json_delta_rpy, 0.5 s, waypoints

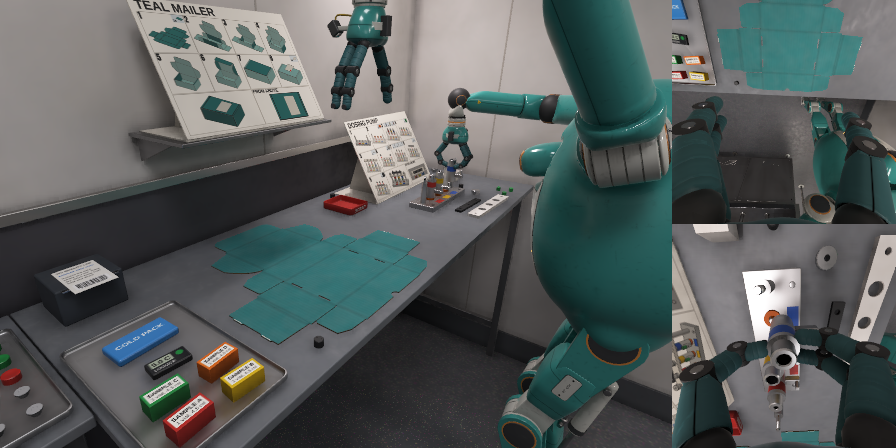R 503 -336 108, -1 -2 -100, -100 0 1, 23, tips 0 -23 130, 12 18 131, -12 17 132. L 396 378 398, 1 1 -100, 0 -100 -1, 126, tips 0 75 145, 12 -74 147, -12 -74 147. Base. Camera -34 1007 461, 57 -72 -38, -78 -62 0

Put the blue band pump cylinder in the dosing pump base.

{"right": {"position": {"x": 10.9, "y": 0.2, "z": -6.2}, "rotation": {"roll": 0.8, "pitch": 0.6, "yaw": 0.0}, "grip": 0.07, "thumb": {"thumb_x": 0.0, "thumb_y": 13.0, "thumb_z": -5.8}, "index": {"index_x": 0.0, "index_y": -12.0, "index_z": -6.9}, "middle": {"middle_x": 0.0, "middle_y": -12.3, "middle_z": -6.5}}, "left": {"position": {"x": -0.2, "y": 0.2, "z": 0.0}}, "base": {"forward": -0.1, "left": 0.0, "turn_left": 0.0}}
